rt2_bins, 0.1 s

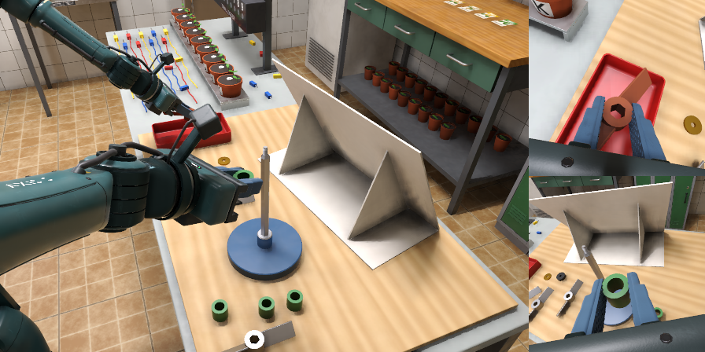R 526 73 298, 59 64 -50, 74 -68 0, 25. L 391 610 92, 61 32 -72, 47 -88 0, 29. Camera 525 -356 656, 5 77 -63, 100 -6 0

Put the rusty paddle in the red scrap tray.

0 128 128 128 128 128 128 255 128 128 124 128 128 128 254
